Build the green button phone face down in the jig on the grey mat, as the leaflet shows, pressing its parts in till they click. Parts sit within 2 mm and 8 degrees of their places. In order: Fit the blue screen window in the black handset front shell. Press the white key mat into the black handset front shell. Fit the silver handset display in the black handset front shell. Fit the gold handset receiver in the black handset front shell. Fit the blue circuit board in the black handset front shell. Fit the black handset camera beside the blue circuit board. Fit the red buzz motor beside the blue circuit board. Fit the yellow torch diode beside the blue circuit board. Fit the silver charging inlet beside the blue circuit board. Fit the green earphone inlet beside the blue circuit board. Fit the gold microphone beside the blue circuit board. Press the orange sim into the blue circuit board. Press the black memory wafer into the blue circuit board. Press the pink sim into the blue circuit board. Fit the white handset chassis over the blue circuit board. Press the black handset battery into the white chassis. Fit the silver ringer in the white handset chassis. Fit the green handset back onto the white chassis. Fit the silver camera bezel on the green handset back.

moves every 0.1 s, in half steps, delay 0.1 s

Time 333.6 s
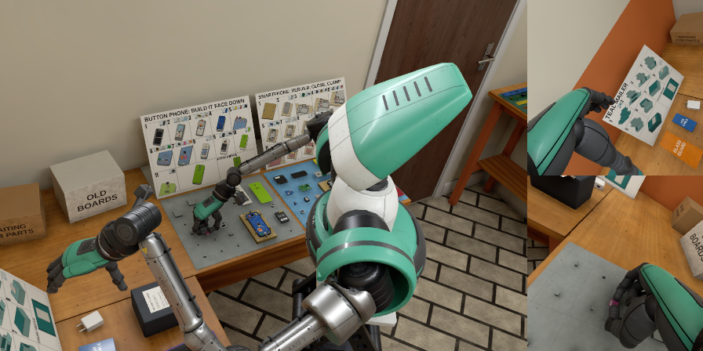C540 R485816541508598484409500458001t517534606i518557608m506544567r490541560l478541554e572724578 L441700399500600500600500492096t515512623i521394624m504394625r487393622l472396602e514711361

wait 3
R500498500
R502496500
R504492502
R504492502
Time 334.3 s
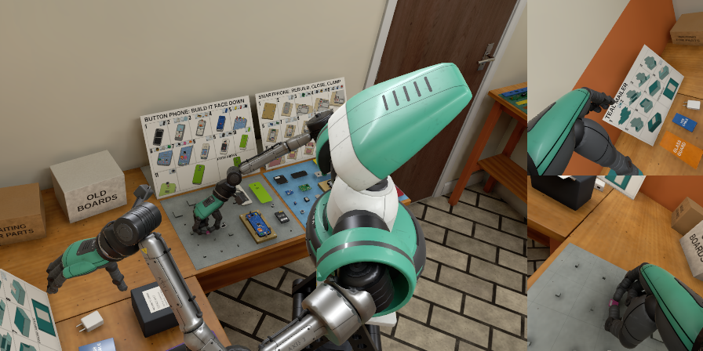C540 R485815541508598484409500458001t517534606i518557608m506544567r490541560l478541554e572724578 L441700399500600500600500492096t515512623i521394624m504394625r487393622l472396602e514711361

R506490500
R508488499
R508486501
R512488503
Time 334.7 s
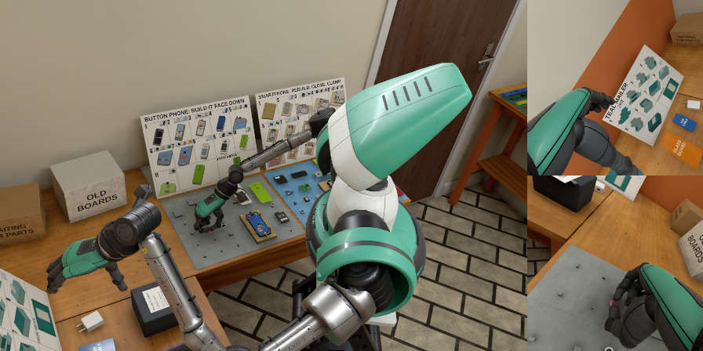C540 R487813541508598484409500458001t517534606i518557608m506544567r490541560l478541554e573721580 L441700399500600500600500492096t515512623i521394624m504394625r487393622l472396602e514711361

R516490503
R520490503
R522490504
R524492506
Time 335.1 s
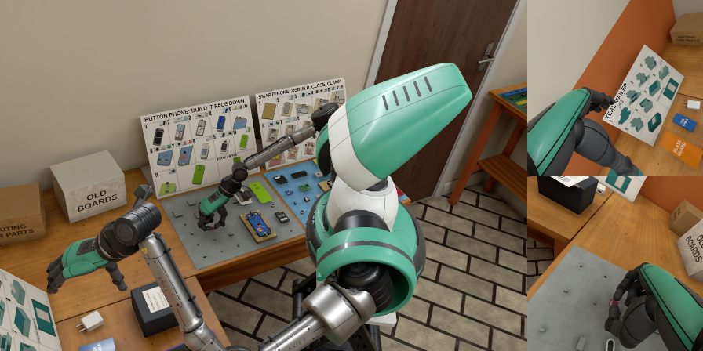C540 R490811542508598484409500458001t517534606i518557608m506544567r490541560l478541554e575717582 L441700399500600500600500492096t515512623i521394624m504394625r487393622l472396602e514711361

R528494506498498500500
R532496506
R534496504
R536496507
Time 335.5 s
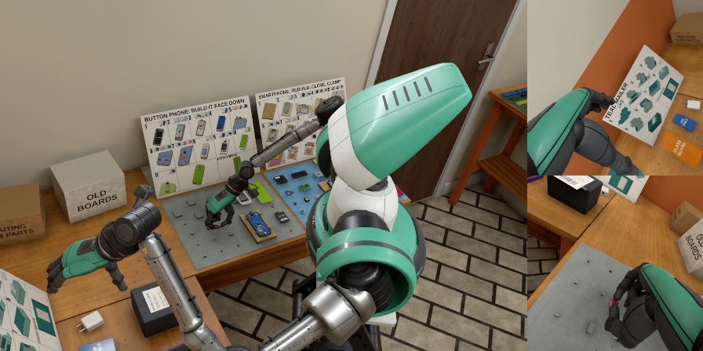C540 R496810543508598483410500457001t517534606i518557608m506544567r490541560l478541554e578712584 L441700399500600500600500492096t515512623i521394624m504394625r487393622l472396602e514711361

R538498507
R540500507
R540500507
R539498509
